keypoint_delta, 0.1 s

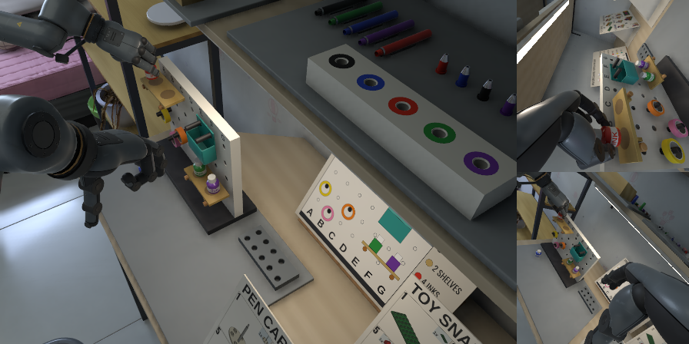R -192 487 425, 0 100 0, 56 0 83, 96, tips 17 -13 122, 29 105 124, 6 107 125, -13 40 67. L -259 621 933, 44 79 42, -82 16 55, 13, tips 16 -25 123, 25 -64 125, 6 -45 64, -13 -42 56. Camera 921, 0 73 69, 100 0 0

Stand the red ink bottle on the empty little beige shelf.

R500500500t500500500i501502499r500500500 L501503500514496495492500510t503486497i499513496m500500500r500500500
